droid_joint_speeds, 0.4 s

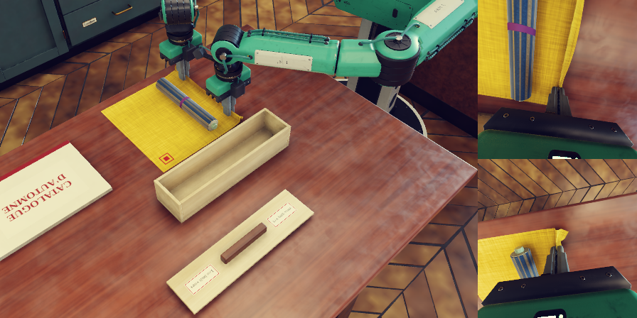R joints 97 57 -106 102 -89 79 -34, 584 -341 20, 1 0 -100, -98 21 0, 2. L joints 85 -7 -90 61 85 -88 -34, 625 -155 19, 0 0 -100, -98 21 0, 2. Torso joints 456. Camera 1382 395 922, -53 -36 -76, -57 82 1

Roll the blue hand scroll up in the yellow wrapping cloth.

[0.02, 0.08, 0.00, 0.18, -0.03, 0.02, 0.10, 1.00, 0.03, 0.09, -0.04, 0.26, 0.04, 0.01, 0.17, 1.00, -0.009]
